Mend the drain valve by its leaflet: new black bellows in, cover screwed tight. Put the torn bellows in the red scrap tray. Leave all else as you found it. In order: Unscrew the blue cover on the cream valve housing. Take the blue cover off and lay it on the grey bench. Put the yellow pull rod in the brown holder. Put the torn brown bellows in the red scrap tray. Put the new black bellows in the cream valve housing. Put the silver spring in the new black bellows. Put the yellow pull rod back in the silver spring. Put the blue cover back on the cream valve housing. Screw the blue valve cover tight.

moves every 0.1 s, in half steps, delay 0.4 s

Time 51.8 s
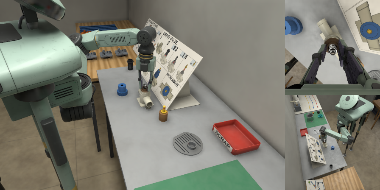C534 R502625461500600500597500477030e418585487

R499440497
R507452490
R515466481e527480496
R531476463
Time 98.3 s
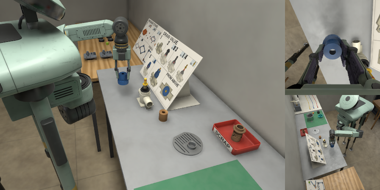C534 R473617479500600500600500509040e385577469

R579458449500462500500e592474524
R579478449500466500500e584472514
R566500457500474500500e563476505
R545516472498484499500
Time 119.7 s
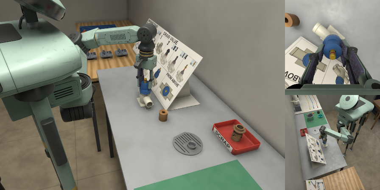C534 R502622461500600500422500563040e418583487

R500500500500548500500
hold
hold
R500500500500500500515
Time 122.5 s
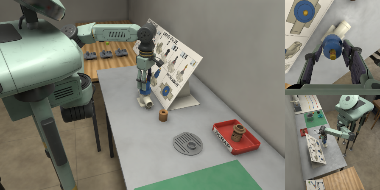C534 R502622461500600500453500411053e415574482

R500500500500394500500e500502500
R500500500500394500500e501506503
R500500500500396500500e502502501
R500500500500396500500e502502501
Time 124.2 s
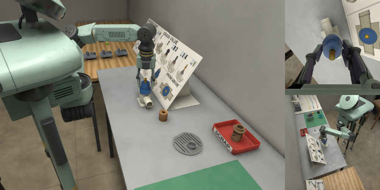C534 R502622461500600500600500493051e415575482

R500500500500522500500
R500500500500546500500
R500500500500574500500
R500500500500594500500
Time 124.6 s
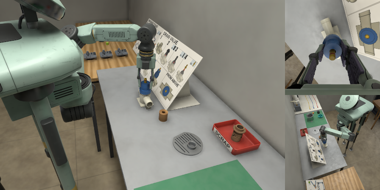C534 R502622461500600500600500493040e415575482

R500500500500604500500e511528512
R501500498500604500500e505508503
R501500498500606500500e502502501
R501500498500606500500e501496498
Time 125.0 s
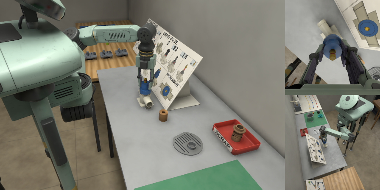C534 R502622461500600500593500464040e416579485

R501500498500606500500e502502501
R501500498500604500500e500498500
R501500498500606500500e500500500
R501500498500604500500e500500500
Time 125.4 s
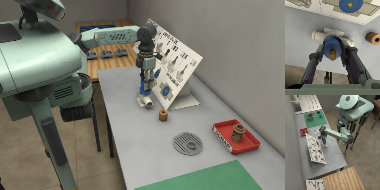C534 R502622462500600500542500409040e418583486

R501500498500604500500e498498499
R500500500500606500500e502502501
R500500500500608500500e498498499
R500500500500606500500e500498500
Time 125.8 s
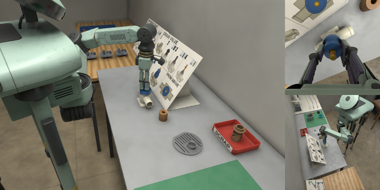C534 R502622462500600500476500403040e418583486

R501500498500606500500e499502502
R501500498500606500500e498498499
R500500500500606500500e502504501
R500500500500604500500e498498499
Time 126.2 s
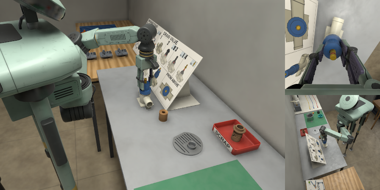C534 R502622462500600500411500455040e418583486

R500500500500606500500e498498499
R500500500500604500500e500500500
R500500500500594500500e502502501
R500500500500578500500e497494498
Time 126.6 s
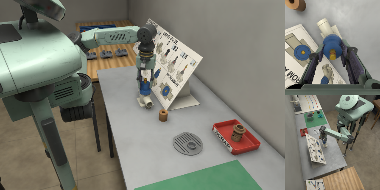C534 R502622461500600500405500530040e418583487

R500500500500562500500
R500500500500548500500
R500500500500540500500
R500500500500534500500e506514506
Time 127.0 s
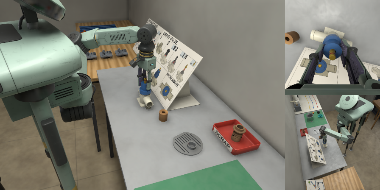C534 R502622461500600500450500586040e418583486

R503500499500530500500
R503500499500524500500
R500500500500520500500
R498502499500518500500
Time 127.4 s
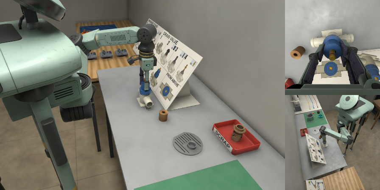C534 R502622461500600500481500598041e419586487

R500502500500512500500
hold
hold
R500502500500502500540
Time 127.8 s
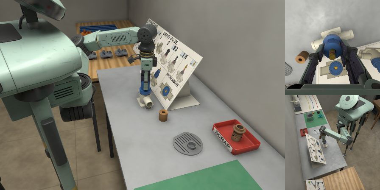C534 R502622461500600500500500600040e420588488

hold
hold
hold
hold
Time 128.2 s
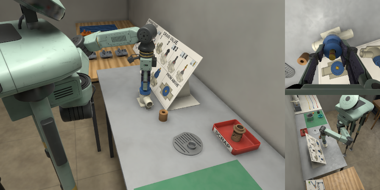C534 R502622461500600500506500600040e420588489

hold
hold
hold
R500494500
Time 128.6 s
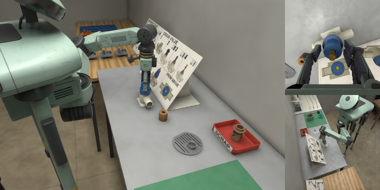C534 R502622461500600500506500600063e420588489

R500484500
R500470500
R500454500
R500442500e504466491
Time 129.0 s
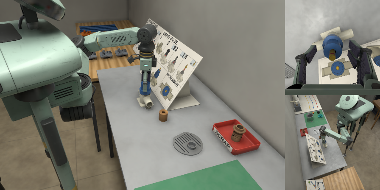C534 R502622461500600500506500600080e420588489

R498436499e503462488
R489436491e499466487
R475440476e490470486
R459444464e479470484
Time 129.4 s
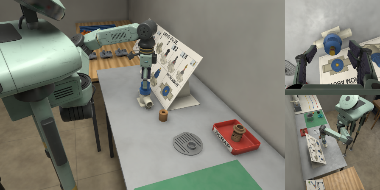C534 R502617461500600500506500600080e421586488

R447454453e469476485
R442466450e465482484
R449480454e468490486
R459488464e473494490
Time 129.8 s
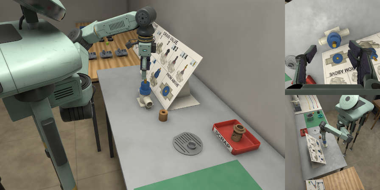C534 R499603459500600500507500600080e421578485

R470492473e481496492
R480498482e486498496
R488500490
R494500494
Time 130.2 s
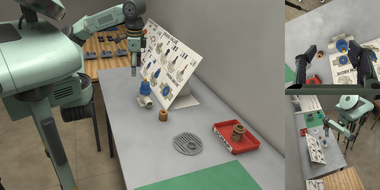C534 R488595449500600501506499600080e414574482

R498500496
hold
R500500500
hold
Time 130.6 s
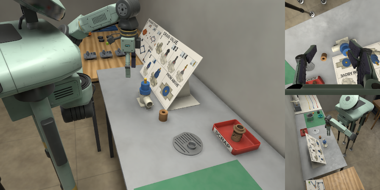C534 R484594445500600500506500600080e411573481

hold
hold
hold
hold
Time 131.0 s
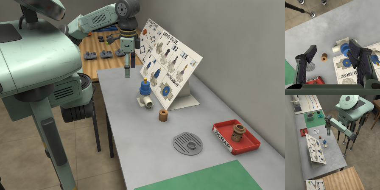C534 R483594445500600500506500600080e411573480

hold
hold
hold
hold
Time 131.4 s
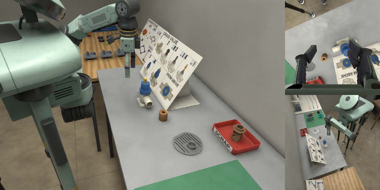C534 R483594445500600500506500600080e411573481

hold
hold
hold
hold
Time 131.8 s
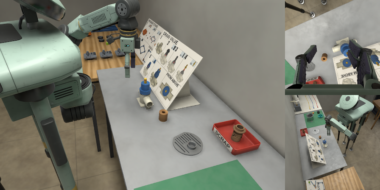C534 R483594445500600500506500600080e411573481

done
